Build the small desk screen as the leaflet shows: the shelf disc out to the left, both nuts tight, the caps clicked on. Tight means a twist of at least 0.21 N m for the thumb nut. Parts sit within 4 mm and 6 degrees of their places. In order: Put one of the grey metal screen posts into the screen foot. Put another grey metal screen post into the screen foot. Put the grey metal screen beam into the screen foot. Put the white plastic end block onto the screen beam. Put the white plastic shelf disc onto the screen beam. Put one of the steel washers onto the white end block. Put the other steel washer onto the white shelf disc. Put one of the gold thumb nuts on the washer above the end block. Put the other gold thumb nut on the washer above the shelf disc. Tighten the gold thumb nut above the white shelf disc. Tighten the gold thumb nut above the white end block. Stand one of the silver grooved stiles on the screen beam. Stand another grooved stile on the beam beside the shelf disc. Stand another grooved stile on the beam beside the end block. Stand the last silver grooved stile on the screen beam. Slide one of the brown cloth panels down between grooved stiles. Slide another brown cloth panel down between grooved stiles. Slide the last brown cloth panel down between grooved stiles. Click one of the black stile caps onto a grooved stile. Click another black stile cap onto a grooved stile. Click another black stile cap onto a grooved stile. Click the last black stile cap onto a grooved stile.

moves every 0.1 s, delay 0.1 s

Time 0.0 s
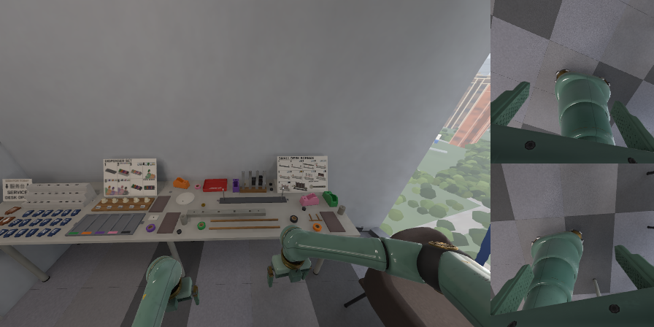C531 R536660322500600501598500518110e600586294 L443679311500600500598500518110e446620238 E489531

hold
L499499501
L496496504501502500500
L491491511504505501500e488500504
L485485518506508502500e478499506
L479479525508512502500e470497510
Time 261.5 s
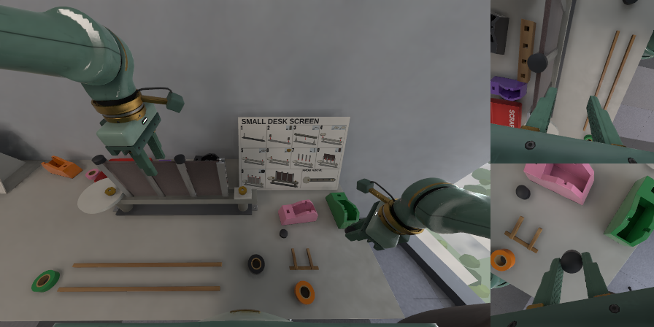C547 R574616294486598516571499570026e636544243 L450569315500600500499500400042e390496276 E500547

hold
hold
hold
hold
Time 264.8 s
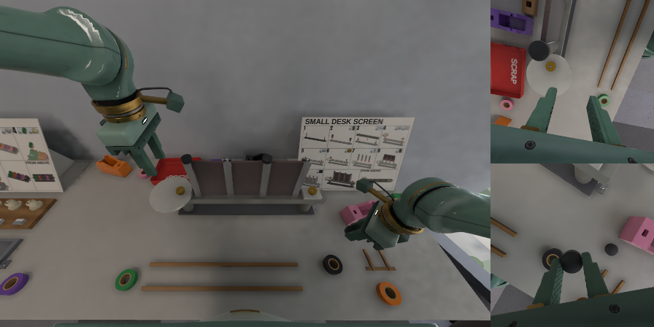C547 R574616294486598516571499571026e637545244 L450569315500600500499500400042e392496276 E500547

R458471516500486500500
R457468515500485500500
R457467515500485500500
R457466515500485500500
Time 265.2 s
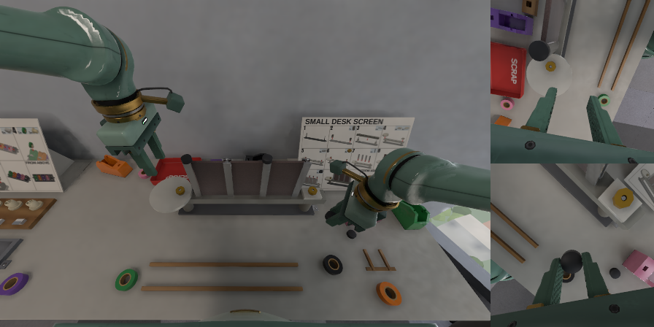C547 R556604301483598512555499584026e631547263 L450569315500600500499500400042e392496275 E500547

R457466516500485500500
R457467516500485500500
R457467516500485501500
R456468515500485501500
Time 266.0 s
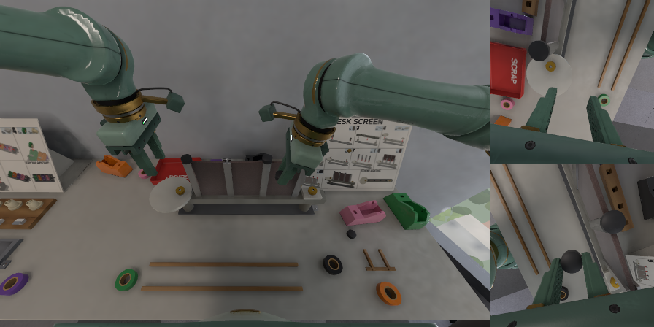C547 R522578313480598504516500599026e601534297 L450569315500600500499500400042e392496275 E500547

R453475518501492501500
R451480518501496501500
R451487519
R452500519
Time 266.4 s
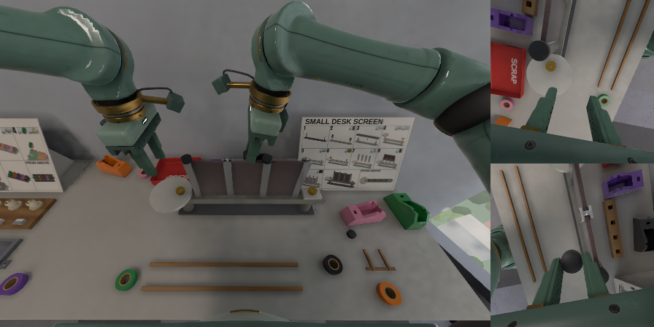C547 R500566321480598500500500600026e581527305 L450569315500600500499500400042e392496275 E500547

R455513518
R468523513
R483525507
R495517503
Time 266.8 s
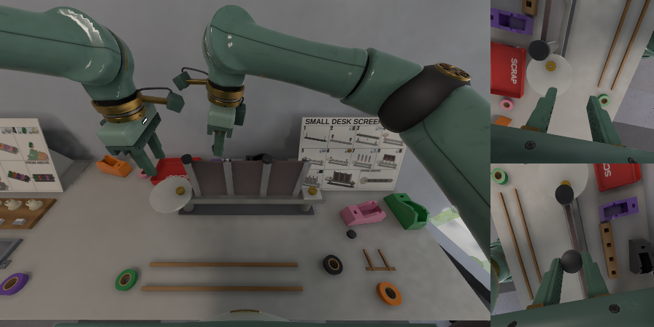C547 R483570328480598500500500600026e562529308 L450569315500600500499500400042e392496275 E500547

hold
R501501500
hold
R501501500
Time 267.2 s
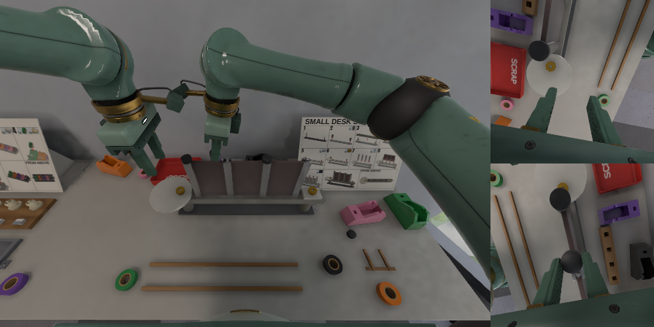C547 R481574329479598501500499600026e561532308 L450569315500600500499500400042e392496275 E500547

R508503500
R516505500
R520505500
R518504500
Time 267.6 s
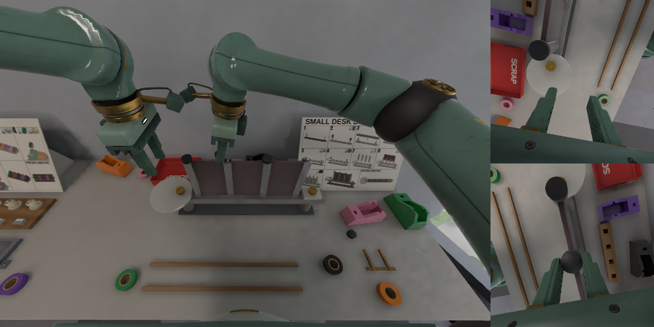C547 R485576329479598502501499600026e564533308 L450569315500600500499500400042e392496275 E500547

R510503500
R503501499
R500500499
hold
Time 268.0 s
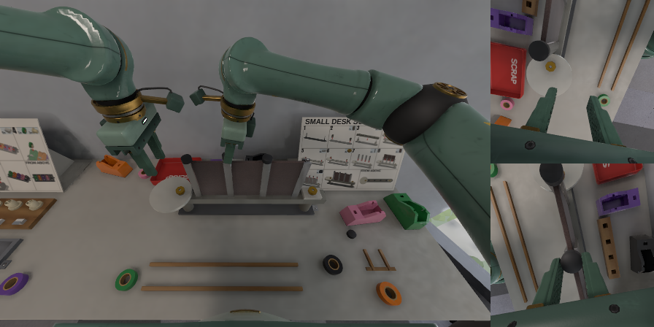C547 R489577329479598501501499600026e569534308 L450569315500600500499500400042e392496275 E500547

hold
R499501500
R498503500
R498505500
R499505499
R500505499
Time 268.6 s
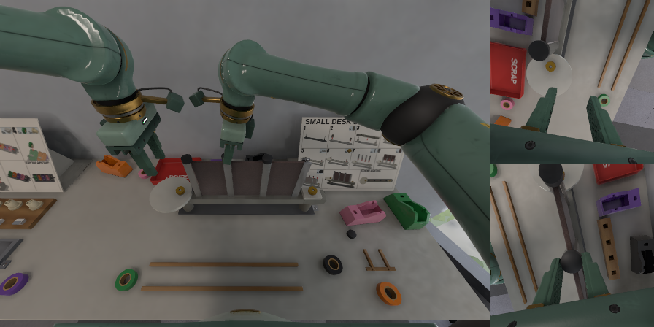C547 R488578329479598501501499600026e568535308 L450569315500600500499500400042e392496275 E500547

R501504499
R501503500
R500504500
R500504500
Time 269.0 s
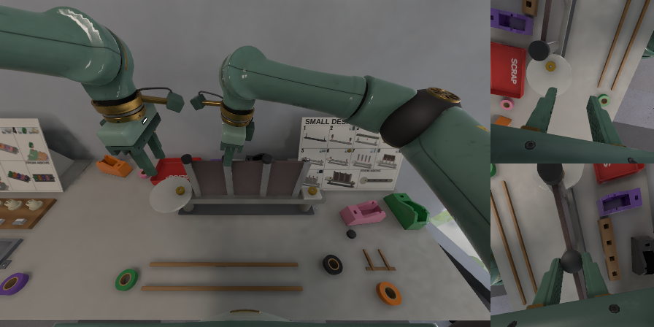C547 R488580329479598501501499600026e569536308 L450569315500600500499500400042e392496276 E500547

hold
hold
R500502499500500499515
R500500499
hold
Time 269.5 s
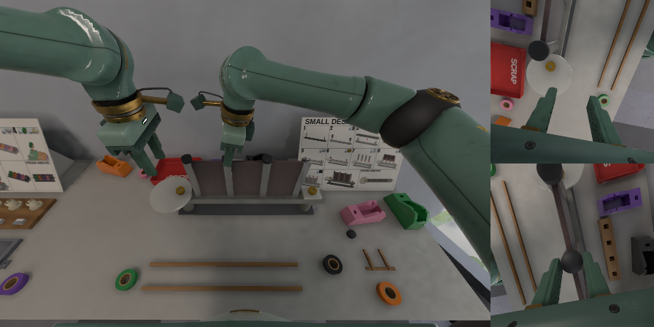C547 R488580329479598501501499600041e568536308 L450569315500600500499500400042e392496276 E500547

R500497500
hold
hold
R500500499
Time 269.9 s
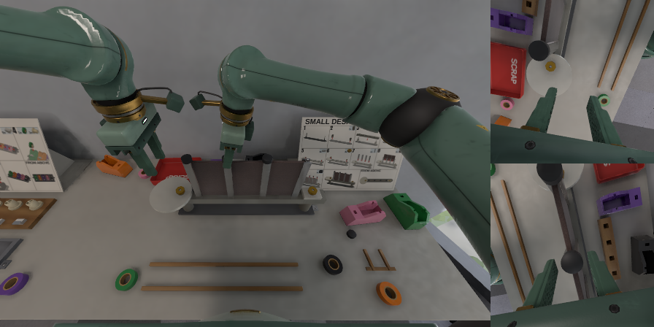C547 R488579329480598501501499600041e568536308 L450569315500600500499500400042e392496276 E500547

hold
hold
hold
R504491493500502500500
R510483485500505499500
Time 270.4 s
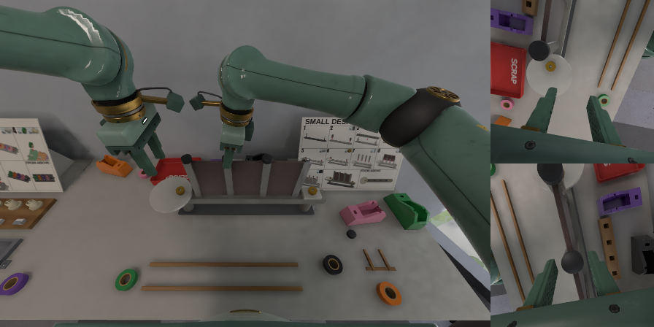C547 R488580329480598501501499600041e568536308 L450569315500600500499500400042e392496275 E500547

R520488474500511498500
R530500466499515497500
R538511466499517497500
R542517470498518496500
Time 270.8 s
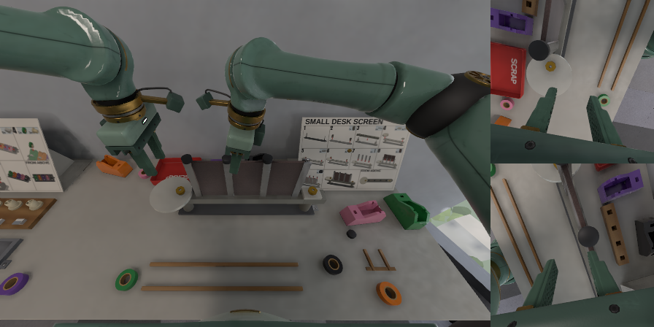C547 R496576320482598504514498599041e577529306 L450569315500600500499500400042e392496276 E500547

R544522475498518496500
R545524478498518496500e536508487
R546525480498517496500e537510485
R547526482497517497505
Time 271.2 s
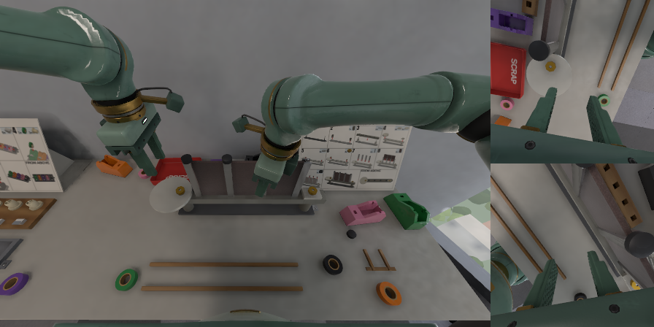C547 R513584309488599507539499592041e592529301 L450569315500600500499500400042e392496275 E500547

R547527483497518497500
R546527484497518497497
R545528486497518496500
R546528488497517496500
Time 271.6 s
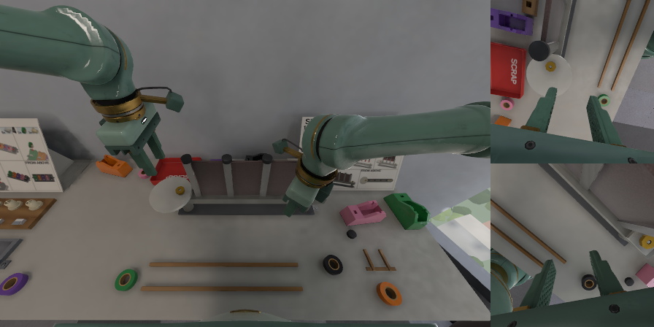C547 R532595302493600506561500580043e608534292 L450569315500600500499500400042e391496275 E500547

R546528489497517497500
R546529490497517498500
R545529491497516498500
R545529493498515498500
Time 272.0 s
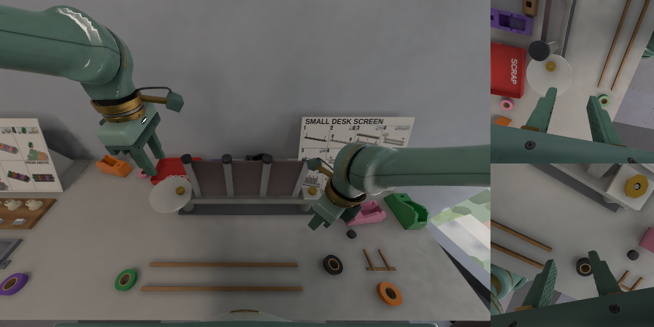C547 R549606298497600503576500565044e622540279 L450569315500600500499500400042e392496275 E500547

R545529495499510498500
R545530497
R545530500500501499500
R544529503
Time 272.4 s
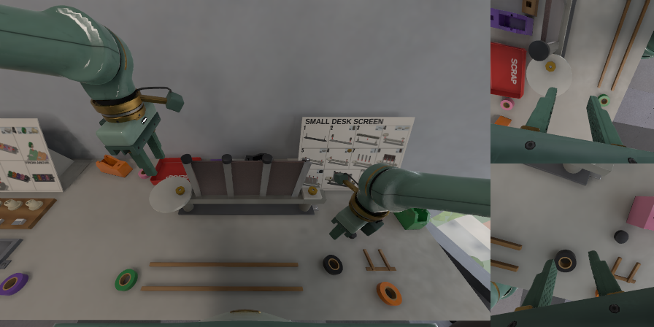C547 R570620296500600500587500550044e632545263 L450569315500600500499500400042e392496275 E500547

R543529508
R541527512
R532521516
R521514516
